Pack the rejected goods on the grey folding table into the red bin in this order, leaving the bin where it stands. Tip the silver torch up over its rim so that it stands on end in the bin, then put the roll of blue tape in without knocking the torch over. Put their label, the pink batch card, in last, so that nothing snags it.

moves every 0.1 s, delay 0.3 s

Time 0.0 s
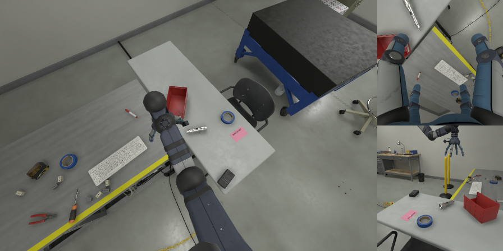C568 R474655308500600500419500441150t500414647i586500647m500586647r414500647e502613251

hold
Ri503500499r497500499
Ri511500495r489500495
Ri517500491r483500491
Ri519500489r481500489
Ri516500489r484500489
Ri512500491r488500491
Ri508500493r492500493
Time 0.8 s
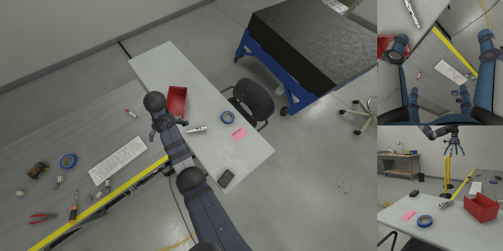C568 R474655307500600500419500441150t500414647i598500641m500586647r402500641e502613251

Ri505500496r495500496
hold
R501504502501505500500t500504500m500496500
R502510504502513501500t500507500m500493500
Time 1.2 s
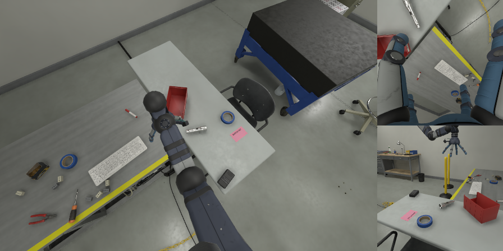C568 R473655307500600500419500441150t500414647i613500630m500586647r387500630e502613251

R505515506503522502500t500510500m500491500
R506519508504529503500t500510500m500490500
R508519507504533504500t500508500m500490500
R510517505503534504500t500507500m500489500
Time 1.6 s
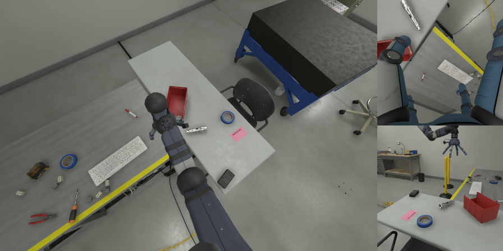C568 R474658309499600502413500452144t500420647i615500629m500580647r385500629e503613250

R512513502502534504500t500505500m500489500
R513510500502534504500t500506500m500489500
R515507496501534503500t500506500m500489500
R517503493500534503500t500507500m500489500
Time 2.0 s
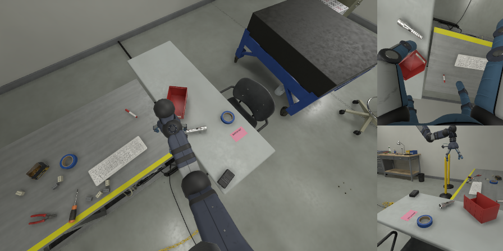C568 R478665312496600508400496498120t500431647i615500629m500567647r385500629e506617248

R518500491499534504500t500508500m500489500
R519500490499534504500t500508500m500489500
R518500490499534503500t500508500m500489500
R517501492499534503500t500507500m500488500
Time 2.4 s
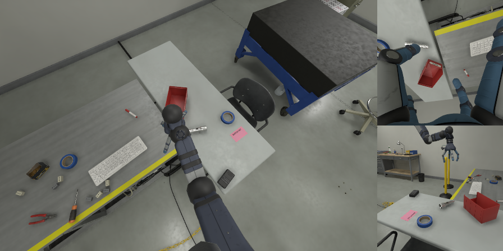C568 R484668310496599511412491547099t500439647i615500629m500554647r385500629e511621244

R516503493500534504500t500508500m500488500
R515505494500534504500t500509500m500494500
R515506495500533504500t500510500m500494500
R514506497500533504500t500511500
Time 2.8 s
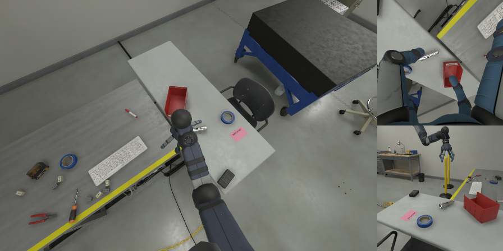C568 R492668306496599512446488584075t500449647i615500629m500540647r385500629e515625239

R511506497500529504500t500511499
R508505499501522503500t500506499
R505503500501513502500t500502499m500497499
Rt500504499i497500502m500492497r503500502
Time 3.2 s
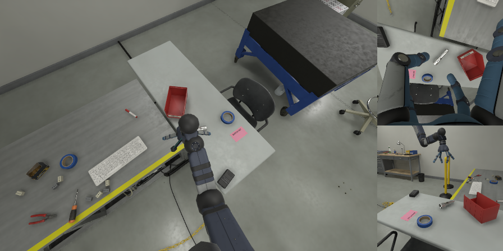C568 R498670304496599514493486599055t500462647i615500629m500533647r385500629e518628235

R500500500t500502501i499500500m500500499r501500500
Rt500501501i501500499m500502501r499500499
hold
Rm500502501 B504497500
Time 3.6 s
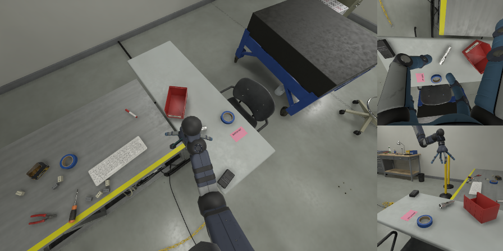C568 R500671304496599515509485598045t500468646i613500630m500528645r387500630e520629233

B513490500
B525480500
B535471500
B542465500
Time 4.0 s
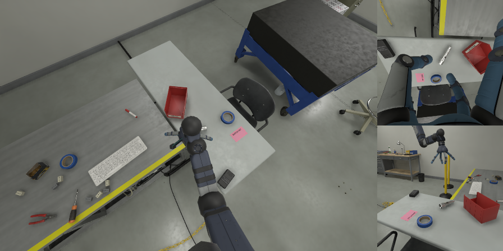C568 R500671304496599515509485598048t500468647i615500628m500531647r385500628e520629232

B545463499
B544465499
B538470500
B528478500
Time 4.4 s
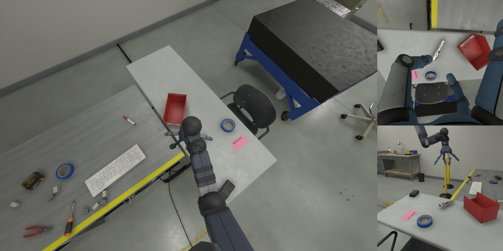C568 R500671304496599515509485598048t500468647i615500628m500532647r385500628e520629230

B515487500
hold
hold
hold
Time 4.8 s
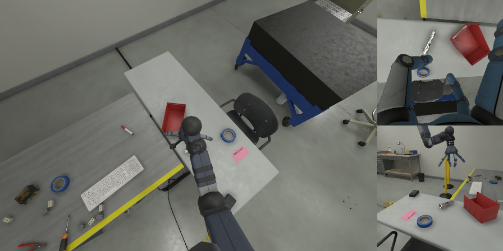C568 R500671304496599515509485598048t500468647i615500628m500532647r385500628e520629232

hold
hold
hold
R500502500
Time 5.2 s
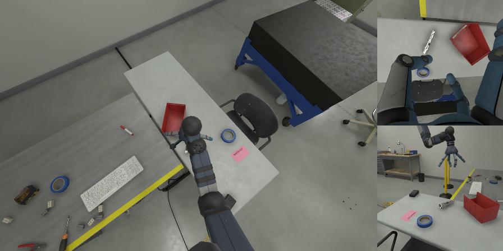C568 R500671304496599515509485598048t500468647i615500628m500532647r385500628e520629233

R500506500e500506500
R500511500e500511500
R500514500e500516501
R500518500e500519500
R500523500e500521499
R500526500e500521499
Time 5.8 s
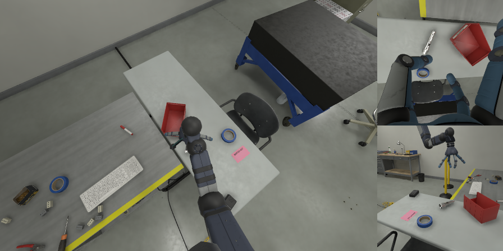C568 R500672304496599515509485598048t500468647i615500628m500532647r385500628e520629233

R500525500e500521499
R500522500e500521499
R500520500e500521500
R500520500e500521500
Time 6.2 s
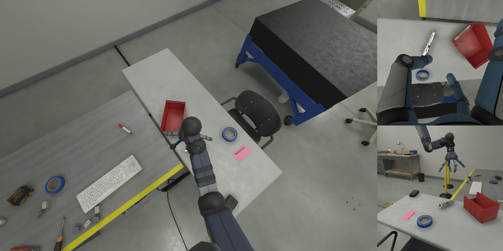C568 R500673304496599515509485598048t500468647i615500628m500532647r385500628e520630233

R500520500e500521500
R500520500e500521500
R500521500e500521500
R500521500e500521500
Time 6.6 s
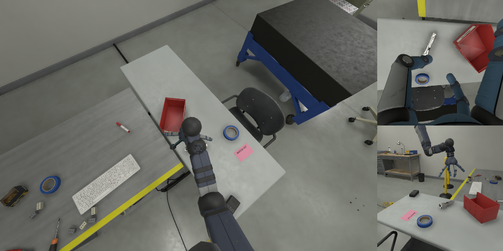C568 R500673304496599515509485598048t500468647i615500628m500532647r385500628e520630233

R500520500e500521500
R500521500e500521500
R500521500e500521500
R500522500e500521500
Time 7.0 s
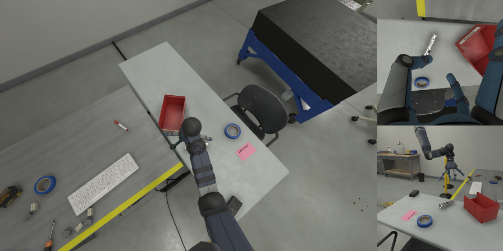C568 R500673304496599515509485598048t500468647i615500628m500532647r385500628e520630233

R500520500e500521500
R500521500e500521500
R500521500e500521500
R500520500e500521500
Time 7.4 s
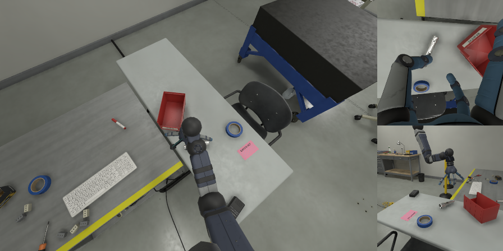C568 R500673304496599515509485598048t500468647i615500628m500532647r385500628e520630233

R500521500e500521500
R500521500e500521500
R500521500e500521500
R500520500e500521500
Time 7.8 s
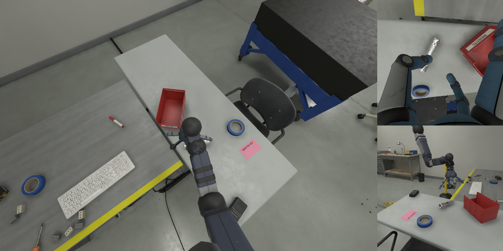C568 R500673304496599515509485598048t500468647i615500628m500532647r385500628e520630233

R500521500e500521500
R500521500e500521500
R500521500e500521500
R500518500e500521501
